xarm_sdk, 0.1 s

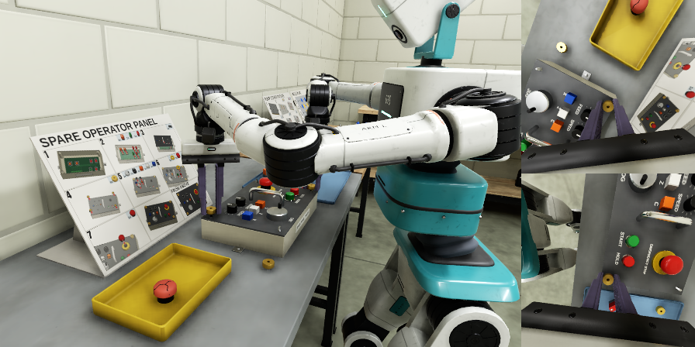R 298 -150 77, 0 0 -100, 97 -24 0, 24. L 541 81 77, 0 0 -100, 93 37 0, 24. Base. Camera 336 829 407, 11 -95 -30, -99 -13 3
right.set_servo_cartesian([298.2, -150.4, 77.0, -179.9, -0.1, 76.3])
right.set_gripper_position(158)
left.set_servo_cartesian([541.3, 80.8, 77.2, 180.0, -0.3, 111.5])
left.set_gripper_position(158)
base.move(0.0, 0.0, 0.0)

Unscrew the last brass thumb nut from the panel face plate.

right.set_servo_cartesian([298.2, -150.4, 79.0, -179.9, -0.1, 76.2])
right.set_gripper_position(0)
left.set_servo_cartesian([541.3, 80.8, 79.2, 180.0, -0.2, 111.4])
left.set_gripper_position(0)
base.move(-0.1, 0.0, 0.0)
